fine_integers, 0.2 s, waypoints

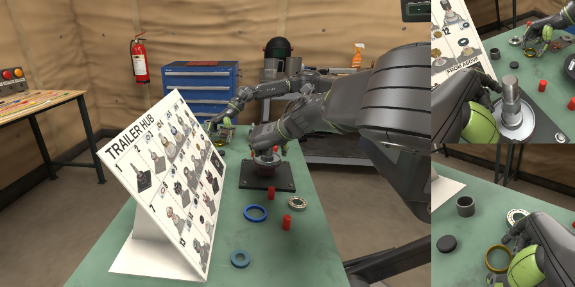R 568 -243 16, -5 48 -87, 99 14 1, 32, tips 15 14 124, 15 79 125, 6 44 74, -10 40 67, -22 39 60. L 390 -24 99, -12 -50 -86, -97 25 -1, 55, tips 15 1 124, 15 -95 125, 6 -43 74, -10 -40 66, -21 -39 59. Base. Camera 428 629 423, 16 -89 -43, -99 -17 -2
56789,-24278,1637,-17870,-20637,-4773,3221,1517,1435,12434,1463,7933,12504,617,4380,7437,-974,4035,6659,-2156,3926,5975,38960,-2375,9853,16329,-21249,4713,5533,1489,120,12430,1525,-9482,12538,612,-4344,7432,-983,-4017,6582,-2128,-3877,5924,0,0,0

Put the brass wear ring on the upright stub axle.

56769,-24220,1665,-17882,-20648,-4759,2519,1513,1853,12432,1463,7433,12505,618,4381,7448,-976,4036,6665,-2141,3927,5985,39588,1117,9951,15780,-21662,4440,4821,1483,-344,12423,1525,-8982,12538,614,-4342,7409,-992,-4020,6519,-2157,-3878,5871,2,-15,0
